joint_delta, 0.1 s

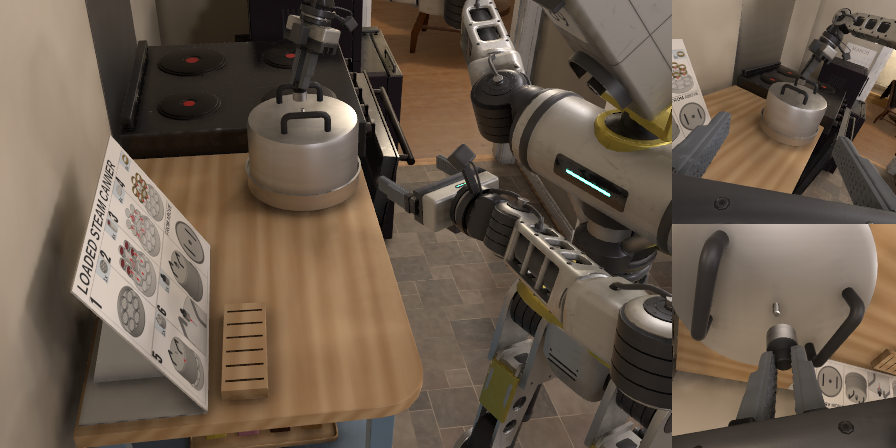R joints 67 125 -76 70 -57 81 114, 132 -708 252, 34 6 -94, -18 98 0, 15. L joints 100 13 -102 127 -13 -20 -69, 240 -200 327, -5 -99 -13, -100 5 4, 94. Torso joints 483. Base. Camera 840 490 891, -45 -67 -59, -83 55 1

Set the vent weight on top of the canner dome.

R511503471502502484487494 L500500500501500499500500 B500500500
